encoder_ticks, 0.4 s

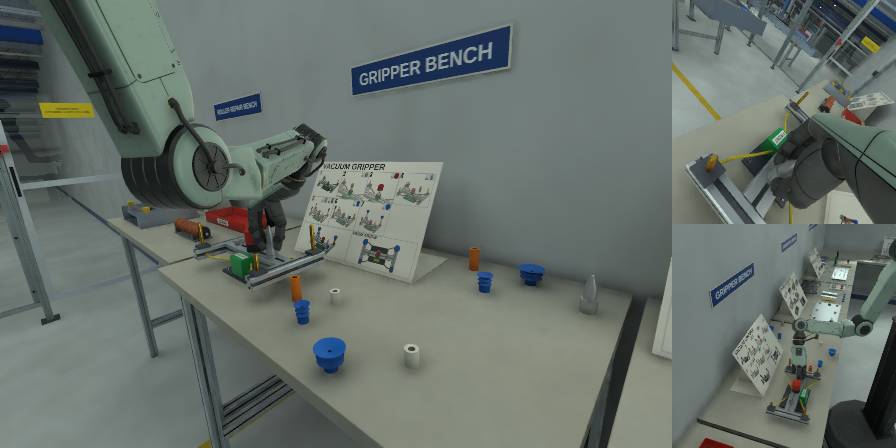R joints 5 12 86 36 -92 -77, 555 84 949, -1 -1 -100, 25 97 -1, 17, tips 19 37 148, 31 73 150, 7 74 149, -13 49 75. Torso joints 840. Base. Camera -126 -319 1193, 92 31 -26, 30 -95 -7
2102,2189,3027,2458,1005,1172,17,19,37,148,31,73,150,7,74,149,-13,49,75,840,0,0,2048

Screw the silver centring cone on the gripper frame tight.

2074,2086,3160,2354,1187,1501,2,23,64,139,29,59,145,8,62,144,-13,50,70,841,0,0,2048
